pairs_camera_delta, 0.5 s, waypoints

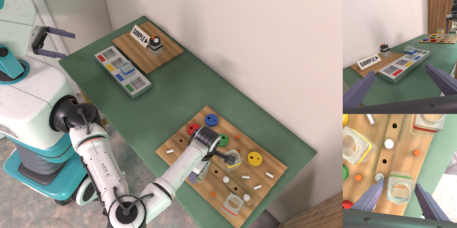R 102 210 976, 0 53 85, -58 69 -44, 78. L -488 -323 1245, 97 19 12, -10 84 -53, 128. Base. Camera 996, 0 -54 -84

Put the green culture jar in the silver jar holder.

R: position x=+0 y=+0 z=+0 grip=-10 | L: position x=+0 y=+0 z=+0 | base forward=+0 left=+0 turn_left=+0.0
